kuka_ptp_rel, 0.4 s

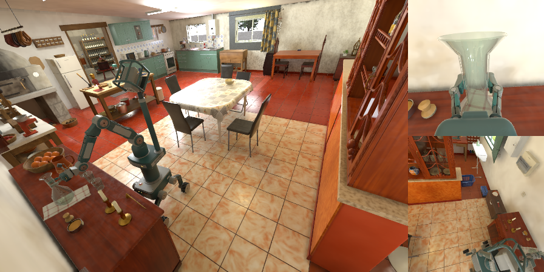R joints 11 29 110 0 -49 0, 682 -129 193, 98 -19 0, -19 -98 1, 37. Base. Camera 921 1210 1000, -73 -39 -56, -41 91 -10

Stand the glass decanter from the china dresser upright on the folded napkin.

PTP_REL {A1 0.00, A2 0.52, A3 -0.04, A4 -0.01, A5 -0.47, A6 0.00}
GRIP(27.6)
